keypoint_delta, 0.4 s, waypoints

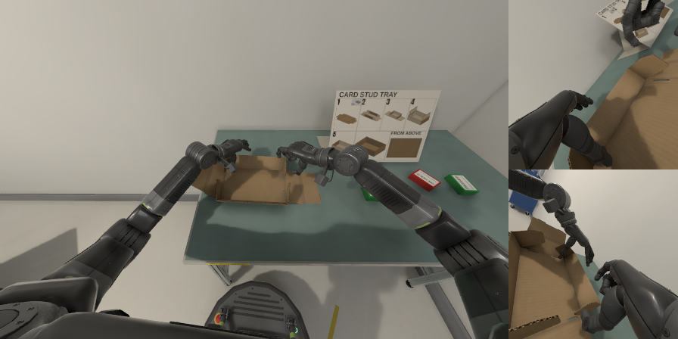R 116 458 430, -32 90 29, -67 -43 60, 41, tips 15 9 117, 15 85 118, 6 44 74, -10 40 66, -22 39 59. L -59 512 511, 21 93 29, -54 36 -76, 96, tips 15 12 123, 21 -104 125, 4 -106 125, -13 -107 121, -28 -104 102. Base. Head 6 46. Camera 570, 0 75 66, 100 1 0

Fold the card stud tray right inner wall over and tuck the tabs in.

R588525475494489538508481533t499499500i500500500m500500500r500500499l501499501 L501533499500501502508499495t500499500i500499500m500500500r500500500l500500500 B500500500
